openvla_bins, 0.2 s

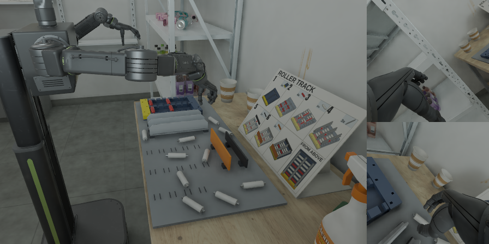R 99 -88 1115, -6 89 45, 88 -17 45, 34, tips 12 16 104, 20 62 106, 6 62 106, -8 34 55, -18 33 50. L -301 -469 1467, 30 80 52, -91 40 -9, 81, tips 13 10 103, 18 -89 104, 3 -90 105, -11 -90 102, -24 -88 86. Base. Camera 541, 0 -89 -46

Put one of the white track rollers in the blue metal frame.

140 147 133 128 127 125 110 128 128 128 128 128 128 128 128 128 128 128 128 128 128 128 128 128 128 128 128 128 255 128 128 128 128 128 128 128 128 128 128 128 128 128 128 128 128 128 128
